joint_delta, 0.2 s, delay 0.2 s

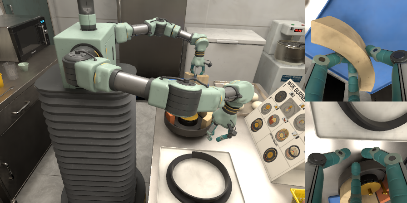R joints 89 29 -102 70 -106 99 35, 563 -187 100, -18 9 -98, -88 43 21, 24, tips 0 -20 146, 17 9 146, -17 10 146. L joints 92 47 -109 65 -106 88 -118, 583 414 91, 0 -3 -100, -31 -95 3, 18, tips 0 27 146, 6 -11 140, -5 -11 140. Torso joints 374. Base. Camera 296 -869 688, 0 85 -53, 100 2 3

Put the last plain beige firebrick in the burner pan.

R500497500496500501499501t500500500i500500500m500500500 L499499500495502501496485t500472486i485516487m515516487 B486394553
